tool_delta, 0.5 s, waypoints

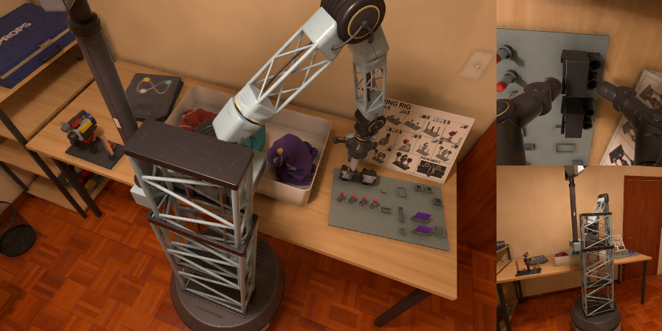R 432 1071 832, 1 100 4, 23 -4 97, 40, tips 0 -33 176, 30 125 157, 0 31 178, -30 124 157. Base. Camera 1181, 0 79 61, 100 0 0

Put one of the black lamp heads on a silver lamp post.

R500499529500500500499t500501500i500500500m500500500r500500500 B500500500
